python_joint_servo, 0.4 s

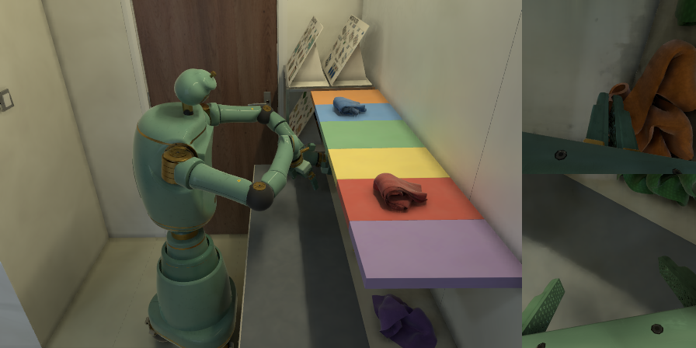R joints 90 31 -77 107 98 -94 61, 531 -52 986, 33 29 -90, 67 -75 0, 110. L joints 95 23 -119 74 10 -58 45, 756 164 939, 98 -1 -21, -21 0 -98, 4. Torso joints 288. Base. Camera 396 -1387 1767, -3 87 -49, 100 1 -3
right.servo_j([1.565, 0.542, -1.342, 1.868, 1.712, -1.632, 1.065])
right.gripper.move(0.110)
left.servo_j([1.651, 0.406, -2.069, 1.297, 0.167, -1.020, 0.793])
left.gripper.move(0.004)
torso.move(0.288)
base.move(0.000, 0.000, 0.000)

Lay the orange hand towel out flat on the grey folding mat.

left.servo_j([1.703, 0.464, -2.047, 1.422, 0.230, -1.077, 0.746])
left.gripper.move(0.006)
